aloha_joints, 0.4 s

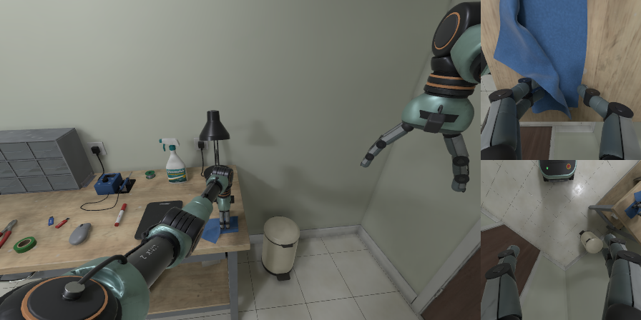R joints 114 -23 2 10 -114 -65, 604 12 1279, 0 0 -100, 0 100 0, 126, tips 0 -75 146, 12 74 147, -12 74 147. L joints 49 28 35 18 -87 -161, 596 517 822, 0 0 -100, 74 67 0, 50, tips 0 34 145, 12 -33 147, -12 -33 147. Torso joints 714. Camera 126 59 1501, 68 54 -50, 62 -78 0
[0.862, 0.485, 0.603, 0.314, -1.522, -2.803, 0.39, 0.000, 0.034, 0.145, 0.012, -0.033, 0.147, -0.012, -0.033, 0.147, 1.995, -0.399, 0.039, 0.175, -1.998, -1.130, 1.00, 0.000, -0.075, 0.146, 0.012, 0.074, 0.147, -0.012, 0.074, 0.147, 0.714]

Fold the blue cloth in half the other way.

[0.873, 0.486, 0.590, 0.294, -1.470, -2.806, 0.40, 0.000, 0.034, 0.145, 0.012, -0.033, 0.147, -0.012, -0.033, 0.147, 1.996, -0.399, 0.038, 0.176, -1.997, -1.130, 1.00, 0.000, -0.075, 0.146, 0.012, 0.074, 0.147, -0.012, 0.074, 0.147, 0.714]
